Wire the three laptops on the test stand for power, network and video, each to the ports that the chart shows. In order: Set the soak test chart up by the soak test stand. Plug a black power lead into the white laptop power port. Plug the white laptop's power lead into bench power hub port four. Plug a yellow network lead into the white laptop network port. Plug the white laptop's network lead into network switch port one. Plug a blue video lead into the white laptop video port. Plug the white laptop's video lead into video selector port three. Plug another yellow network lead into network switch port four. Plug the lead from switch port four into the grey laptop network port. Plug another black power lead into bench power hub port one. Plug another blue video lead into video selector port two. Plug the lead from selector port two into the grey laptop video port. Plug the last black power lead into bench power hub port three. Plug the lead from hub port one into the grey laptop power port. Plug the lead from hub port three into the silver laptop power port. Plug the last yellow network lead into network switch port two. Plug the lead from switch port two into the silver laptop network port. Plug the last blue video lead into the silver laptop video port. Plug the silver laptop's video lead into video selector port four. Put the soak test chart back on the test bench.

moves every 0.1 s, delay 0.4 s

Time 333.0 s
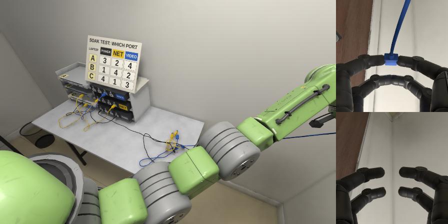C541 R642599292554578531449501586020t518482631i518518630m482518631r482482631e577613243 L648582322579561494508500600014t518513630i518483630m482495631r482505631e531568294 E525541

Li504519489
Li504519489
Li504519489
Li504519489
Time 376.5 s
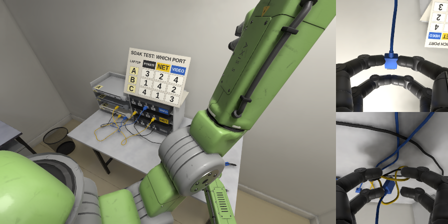C541 R547701352508586550401500514026t518479631i518521630m482521631r482479630e547641244 L555530348527561574406500535015t518514630i518483630m482495632r482505631e509562285 E525541

L482495499501485500500i505509496
L484493502500486500500i505509496
L488490503500488500500i505509496
L492487502500492501500i505509496
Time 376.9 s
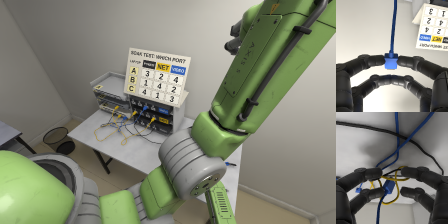C541 R547701352508586550401500514026t518479631i518521630m482521631r482479630e547641244 L550529346518561577403499523015t518514630i518483630m482495632r482505631e509561283 E525541

L496484500i505509496
Re500499501 L497481499500499500500i505509496e497480500
L498480499i505509496
L498479498i505509496
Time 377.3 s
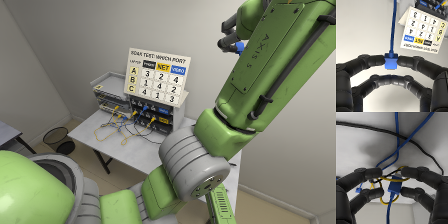C541 R547701352508586550401500514026t518479631i518521630m482521631r482479630e547641244 L543527347504561579400500505015t518514630i518483630m482495632r482505631e509558282 E525541

L499480498i505509496
L499480498i505509496
L499481498i505509496
L498484498i505509496
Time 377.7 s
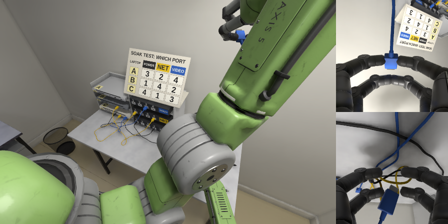C541 R547701352508586550401500515026t518479631i518521630m482521631r482479630e547642244 L541520348499561579400499499015t518514630i518483630m482495632r482505631e509550282 E525541

L498488498i505509496
L498492498i505509496e504496503
R499499499e500502501 Lt500493496i505511495m500514491r500487492
Re500503501 Lt500491495i505513494m500516489r500485490
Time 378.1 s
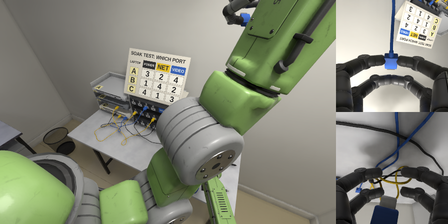C541 R547701352508586550401500515026t518479631i518521630m482521631r482479630e547642244 L542511347499561579400499499015t518514630i518483630m482495632r482505631e509541281 E525541

Lt500490494i505515492m500518488r500483488
L499499499t500489493i505517491m500519486r500482487
Lt500488492i505519489m500521484r500480485
Li505520489m500522484
